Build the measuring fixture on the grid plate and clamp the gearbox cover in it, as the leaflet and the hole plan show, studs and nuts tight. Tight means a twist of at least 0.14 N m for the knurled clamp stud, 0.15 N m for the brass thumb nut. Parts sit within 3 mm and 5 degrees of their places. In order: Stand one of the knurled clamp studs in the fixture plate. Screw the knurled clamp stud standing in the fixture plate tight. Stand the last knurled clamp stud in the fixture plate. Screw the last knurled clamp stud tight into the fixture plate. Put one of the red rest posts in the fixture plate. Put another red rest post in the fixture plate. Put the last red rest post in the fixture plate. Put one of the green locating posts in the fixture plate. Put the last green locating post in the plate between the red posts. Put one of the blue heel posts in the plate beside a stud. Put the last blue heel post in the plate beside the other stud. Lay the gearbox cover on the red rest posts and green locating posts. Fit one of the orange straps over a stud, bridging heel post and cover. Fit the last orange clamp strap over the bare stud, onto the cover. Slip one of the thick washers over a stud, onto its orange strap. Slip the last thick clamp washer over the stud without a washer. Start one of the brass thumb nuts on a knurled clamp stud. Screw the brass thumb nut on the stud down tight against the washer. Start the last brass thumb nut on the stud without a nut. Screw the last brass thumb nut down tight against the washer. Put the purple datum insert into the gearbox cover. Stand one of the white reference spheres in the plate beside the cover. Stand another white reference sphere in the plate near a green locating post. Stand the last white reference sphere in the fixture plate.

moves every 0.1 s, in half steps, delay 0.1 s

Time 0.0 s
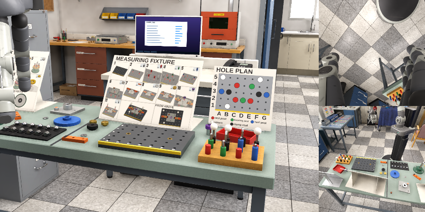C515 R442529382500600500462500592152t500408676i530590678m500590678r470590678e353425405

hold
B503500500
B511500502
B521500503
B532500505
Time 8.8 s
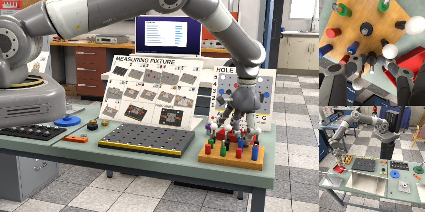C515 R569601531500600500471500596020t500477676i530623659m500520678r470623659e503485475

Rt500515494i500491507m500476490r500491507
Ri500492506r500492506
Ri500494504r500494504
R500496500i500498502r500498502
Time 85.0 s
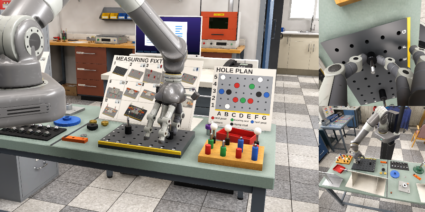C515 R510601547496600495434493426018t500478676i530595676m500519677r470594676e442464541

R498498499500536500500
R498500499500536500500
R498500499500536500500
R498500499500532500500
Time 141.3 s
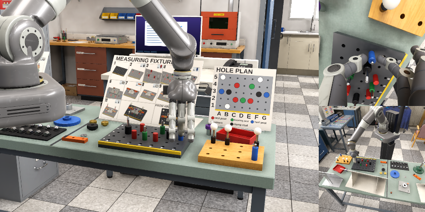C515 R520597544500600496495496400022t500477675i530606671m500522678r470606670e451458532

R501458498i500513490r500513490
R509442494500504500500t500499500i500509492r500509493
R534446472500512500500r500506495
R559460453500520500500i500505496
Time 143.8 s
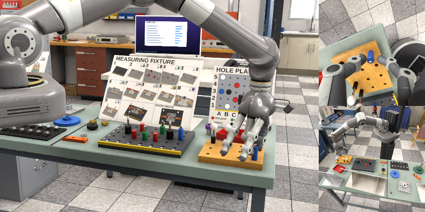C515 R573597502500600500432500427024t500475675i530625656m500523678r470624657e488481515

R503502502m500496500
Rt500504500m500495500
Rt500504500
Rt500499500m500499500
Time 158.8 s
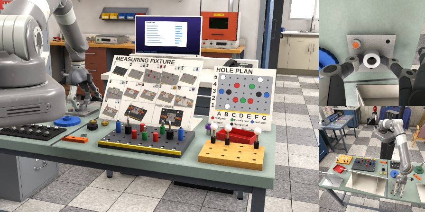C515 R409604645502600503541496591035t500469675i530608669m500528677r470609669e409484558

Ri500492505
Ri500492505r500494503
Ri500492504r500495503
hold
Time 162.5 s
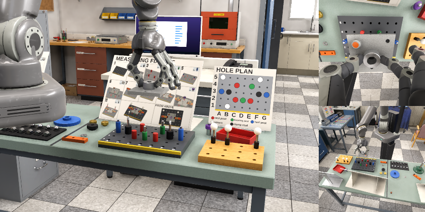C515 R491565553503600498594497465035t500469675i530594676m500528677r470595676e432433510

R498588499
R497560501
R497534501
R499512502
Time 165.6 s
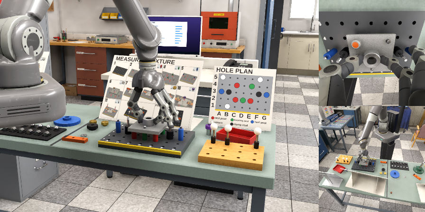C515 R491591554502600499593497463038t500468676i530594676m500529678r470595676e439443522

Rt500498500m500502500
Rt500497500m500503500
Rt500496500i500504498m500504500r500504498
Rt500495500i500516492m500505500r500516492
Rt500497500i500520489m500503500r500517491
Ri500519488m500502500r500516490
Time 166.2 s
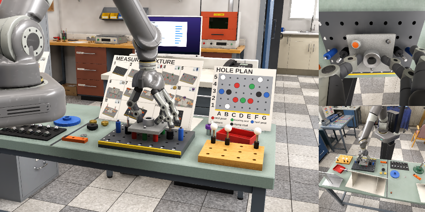C515 R491591554502600499593498463047t500464676i530603672m500534678r470604672e440443522

Ri500515489r500514490
R500498500i500511491r500513490
R500490500i500507494
R498480499i500504497r500504496
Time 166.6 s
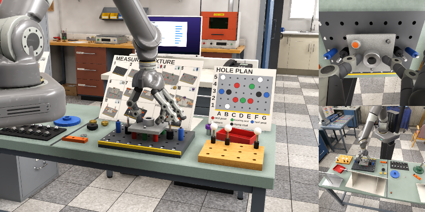C515 R491591554502600499593498463049t500463676i530622659m500535678r470622660e439442522

R496468499r500502498
R484464499i500501499r500502498
R452478499r500504496
R427492501498500499500
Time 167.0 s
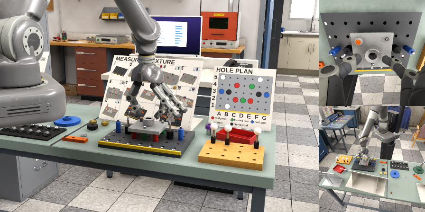C515 R488584554502600499593498463049t500463676i530624657m500535678r470622660e434438518

R425496500
R438498499r500503497
R457500500r500503497
R476500500
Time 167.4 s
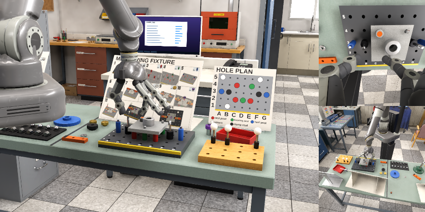C515 R473584554503600499593496463049t500463676i530625657m500535678r470621660e426435516

R490500500
R497500501r500503497
hold
hold
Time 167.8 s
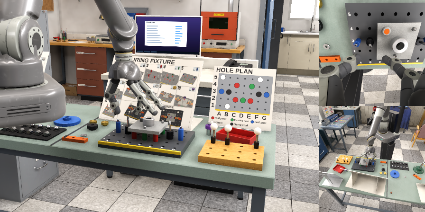C515 R471584554503600498593497463049t500463676i530625657m500535678r470620661e425435516

Rt500499501m500501501r500505496
Rt500489504m500511503
Rt500470506m500530505
Rt500457503m500540502
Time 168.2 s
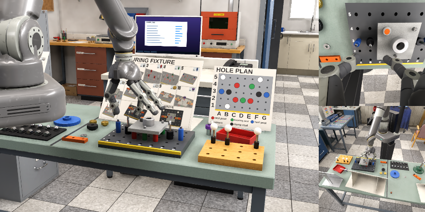C515 R471584554503600498593497463071t500453679i530625657m500547682r470624657e425435516

Rt500456497m500539497
Rm500529495
Rt500483495
Rt500490496
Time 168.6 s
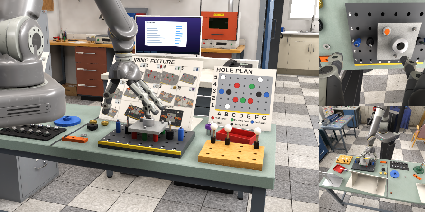C515 R471584554503600498593497463152t500412678i530625657m500588679r470625657e426435516

Rt500495498
R500496500t500504499m500495500
R500486500t500511500m500488500
R502474501500504500500t500511500
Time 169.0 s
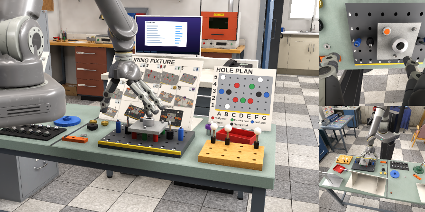C515 R471582554503600498593497463148t500413676i530625657m500584679r470625657e425434515

R503466502500514500500t500510499m500490499
R507464507500528500500t500508499m500490499
R507478514500546500500t500507500m500489500
R509492518500558500500t500506500m500488500
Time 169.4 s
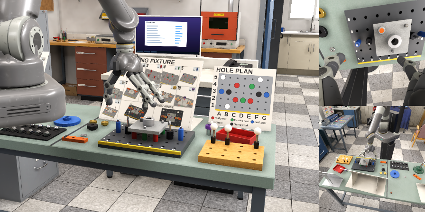C515 R472576555502600498583497444123t500424676i530625657m500570678r470625657e422432513

R511500520500562500500t500507500m500488500
R512502518502562501500t500507500m500488500
R512504518502560501500t500508500m500488500
R512506518500560500500t500508500m500488500
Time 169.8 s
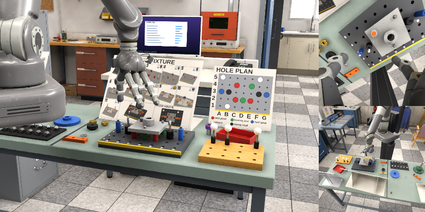C515 R475576560501600498548498412101t500432676i530625657m500556678r470625657e420436519

R510510517500560500500t500509499m500488496
R508512513501558498500t500509500m500488491
R504514508501554498500t500510500m500487485
R504514505502544501500t500510500m500488486
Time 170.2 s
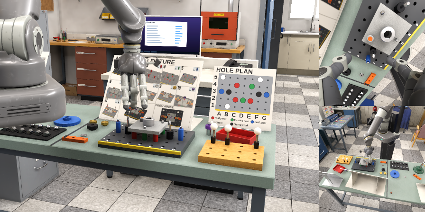C515 R476579562500600498504498400075t500441676i530625657m500539669r470625657e417440525

R503514502502528501500t500510500m500489491
R501512498500516500500t500510495m500497496
R499506497t500512489m500497499
Rt500512485m500497499
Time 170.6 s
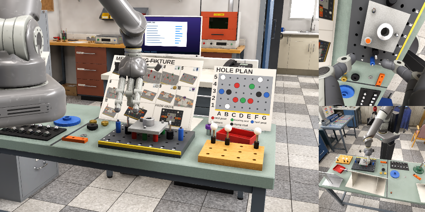C515 R476581562499600498489498401053t500454672i530625657m500531660r470625657e417442528

Rt500513486m500497500
Rt500510491
Rt500508496
Rt500496505i500499501m500496499r500499501 B495500504
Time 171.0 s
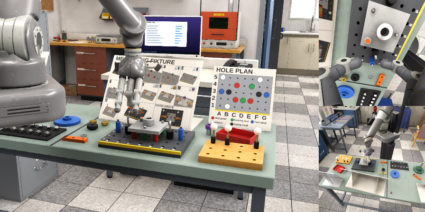C515 R476581562499600498489498401037t500468657i530625657m500528660r470625657e417442528

Rt500500503i500494505m500488495r500496504 B484500513
Rt500501499i500501500m500501500r500499500 B469499525
Rt500502496i500500501m500497499r500499500 B456499536
R493498500t500503498i500503498m500506503r500504497 B448498541
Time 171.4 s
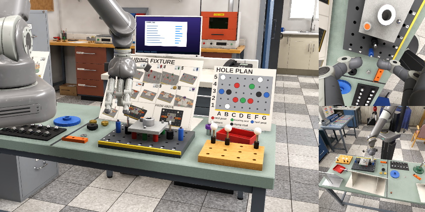C515 R459581561499600498496498400032t500468658i530624658m500524659r470620661e402442523

Rr500505496 B445498544
Rt500502500 B448498541
B455498535
R503500500m500501500 B466499526
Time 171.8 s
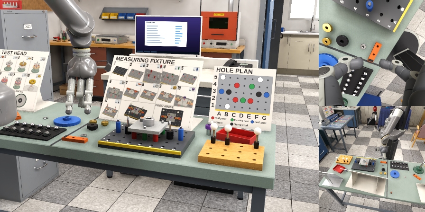C515 R426581556500600498509498400034t500470658i530624657m500527660r470624657e374442511

B481500513
R506500500
R507502502
hold
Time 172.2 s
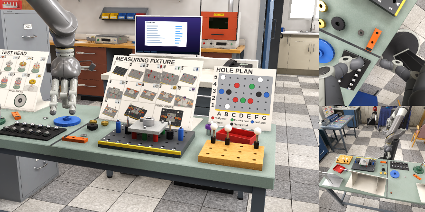C515 R420581555500600498511498401034t500470658i530624657m500527660r470625657e369442508

hold
hold
hold
R497504500500506500500
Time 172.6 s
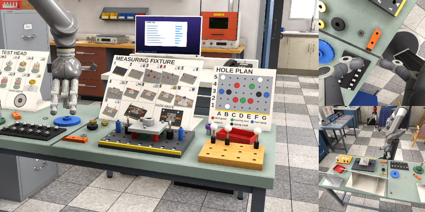C515 R420581555500600498511498401034t500470658i530624657m500527660r470625657e369442508

R494508500500514500500
R494522500500528500500
R499534501500540500500
R500548500500546500500
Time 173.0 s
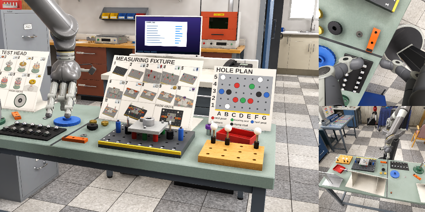C515 R419586555499600498491498400034t500470658i530624657m500527660r470625657e367446512

R500558500501544501500
R499566499503526500500
R500566500501508499500
R499550499
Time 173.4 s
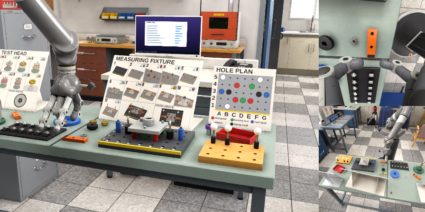C515 R419600554499600498469498405034t500470658i530625657m500527660r470625657e368454520

R499532499
R500516497
hold
hold
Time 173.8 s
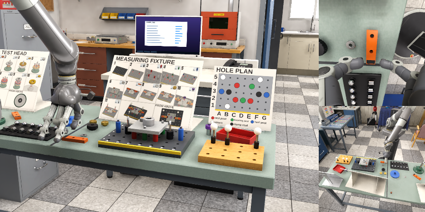C515 R419604554499600499470498405034t500470658i530625657m500527660r470625657e369457523

hold
hold
R500510500
R501522499
R500532497
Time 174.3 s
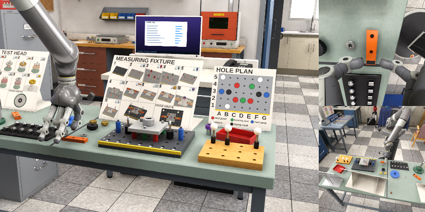C515 R419607554499600499470498405034t500470658i530625657m500527660r470625657e369458524

R500536497
R500530500
R500520500
R500510500
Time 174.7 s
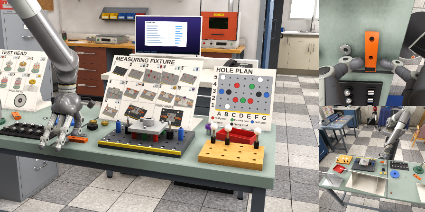C515 R419613554499600499470498405034t500470658i530625657m500527660r470625657e371462527

hold
hold
Rt500505500m500495500
hold
hold
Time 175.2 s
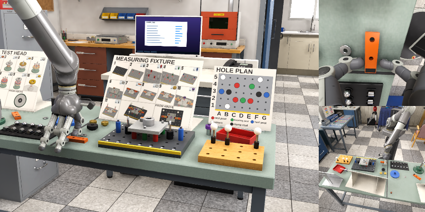C515 R419613554499600499470499405030t500472657i530625657m500525660r470625657e372462527

Rm500495500
Rt500502501
Rt500498500m500500501
Rt500499500i500499501m500498499r500499501
Rt500501499i500496504m500495498r500495504
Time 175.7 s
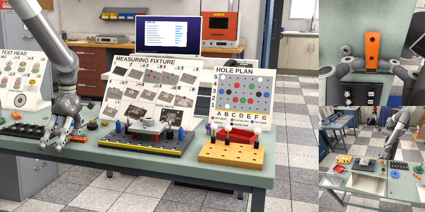C515 R419613554499600499470499405024t500474657i530624657m500521660r470625657e372462527

Rt500503499i500492507m500494497r500492506
Ri500491507r500493506
Rt500505499i500492506m500494498r500492506
R500494497t500507498i500492506m500491496r500492506
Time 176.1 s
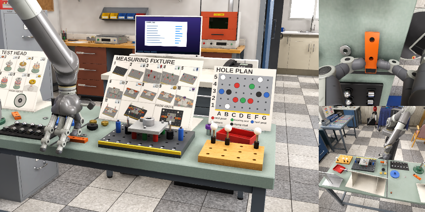C515 R419613554499600499470499405022t500474657i530615665m500520659r470617664e372462527

R500482497t500508497i500492505m500488495r500492506
R501458501t500508497i500492505m500487494r500492505
R504430502t500508497i500494504r500492505
R517410498i500493504
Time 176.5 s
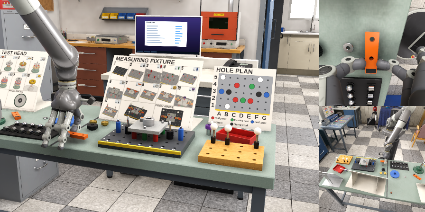C515 R419604554499600499470499405020t500476657i530606671m500519659r470606671e369457523

R540398495r500494503
R571410493
R605442494i500497501r500496502
R626472493i500497501r500495502
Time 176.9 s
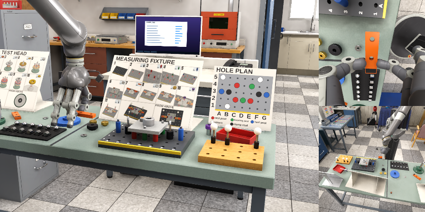C515 R434586553499600499470499405020t500476657i530600674m500519659r470600674e374449516

R632490494i500497501
R632496491i500496502r500496502
R632498488500502500500
R632500488
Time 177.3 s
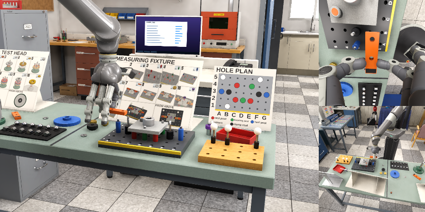C515 R463585551498600498469498405020t500476657i530596676m500519659r470596676e392456521

R630502489
R630500489
R630498489
R619500492
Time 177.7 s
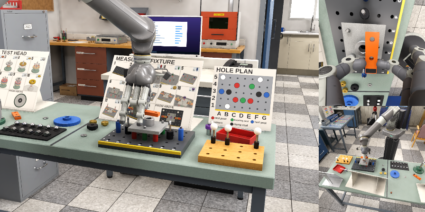C515 R492585549498600498469497405020t500476657i530595676m500519659r470595676e412466522

R598508493
R565516496
R531522498
R508518500
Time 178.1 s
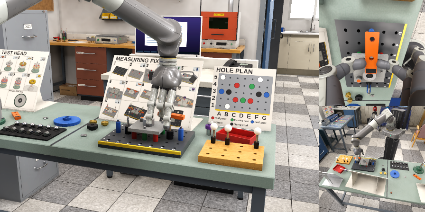C515 R507588548498600498469498405020t500476657i530595676m500519659r470595676e424475521

hold
hold
hold
hold
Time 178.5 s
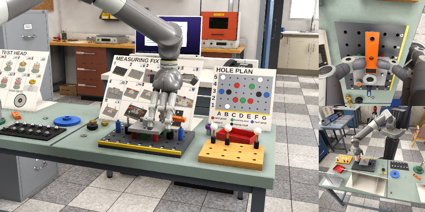C515 R507589548499600499469498405020t500476657i530595676m500519659r470595676e424476521

R497500500500502497500
R497504500500502492500
R496508501499502484500
R496510501499502487500
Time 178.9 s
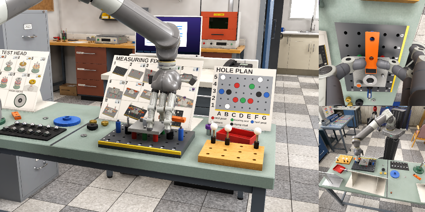C515 R507590548505600498468500405020t500476657i530595676m500519659r470595676e420474523

R497510500
R500510500
R499512499
R499510499
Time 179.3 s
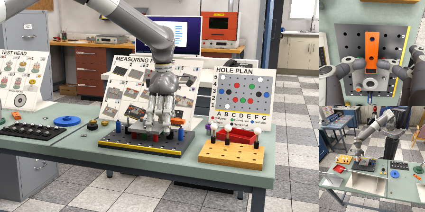C515 R507593548507600498468501405020t500476657i530595676m500519659r470595676e419475524

R500510497
R500512500
R500512500
R500510500
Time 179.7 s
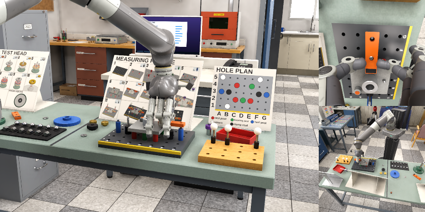C515 R507595548507600498468500405020t500476657i530595676m500519659r470595676e420477524

R500510500
R500510500
R500510500
R499510499
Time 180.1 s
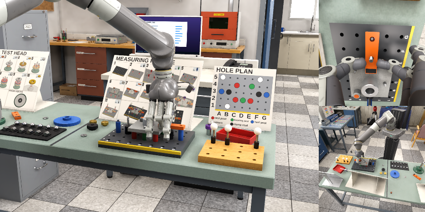C515 R507597548507600498468501405020t500476657i530595676m500519659r470595676e421478525

R499512499
R500498500
hold
hold
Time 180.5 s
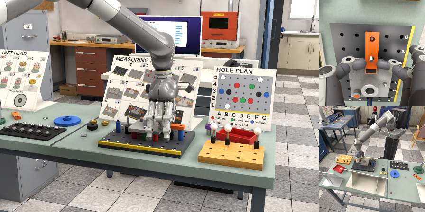C515 R507597548507600498468501405020t500476657i530595676m500519659r470595676e420478525

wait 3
R497500500t500504498m500493498
Rt500500499m500499500
Rt500498500m500501500
Rt500497500m500503500
R500502500t500497500m500504500
Rt500495501i500508496m500506500r500508496
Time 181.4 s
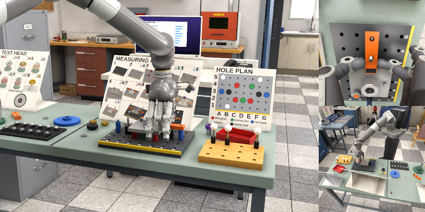C515 R506597548507600498468501405025t500473657i530595676m500522660r470595676e420478525

Rt500497500i500517491r500517491
Ri500517490r500518489
Ri500516490r500515490
Ri500512491r500510492
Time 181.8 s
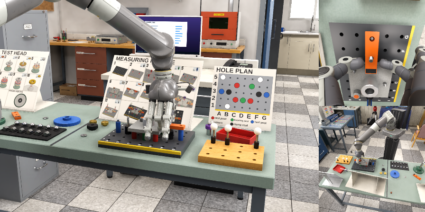C515 R507597548507600498468501405033t500470657i530611668m500527660r470611668e420478525

R500492500t500500501i500511491r500511491
R499482499i500507493
R494466503i500505496
R487448507
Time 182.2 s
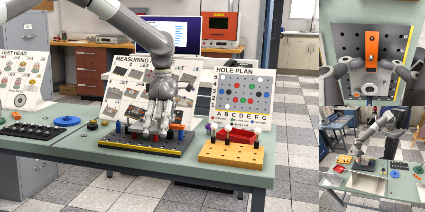C515 R506595547507600498468501405034t500470658i530622659m500527660r470623658e419475524

R460452519500492500500r500501499
R418472539500482500500r500501499
R391490551499470501500
R383496556499456501500
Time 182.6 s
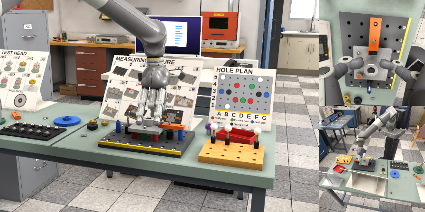C515 R494587554507600500477501403034t500470658i530625657m500527660r470624657e407466524

R380498556499448501500
R377500556498448504500
R375500558498446504500
R377500556497446503500
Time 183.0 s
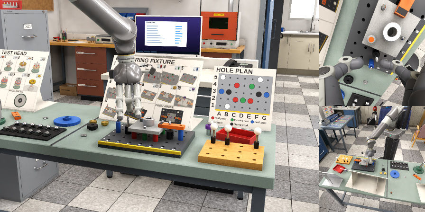C515 R467586566506600501516500401034t500470658i530625657m500527660r470624657e394458522

R378500555499446501500
R381502555499446501500
R383502556499446501500
R378502558498446504500
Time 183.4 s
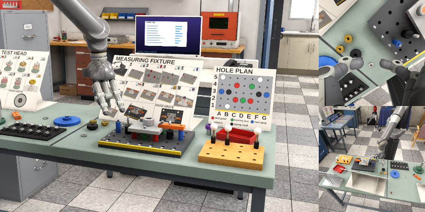C515 R440587579505600502555499416034t500470658i530625657m500527660r470625657e383455522

R377500559497446503500
R375500558499446501500
R375500558499446501500
R380498559499444501500
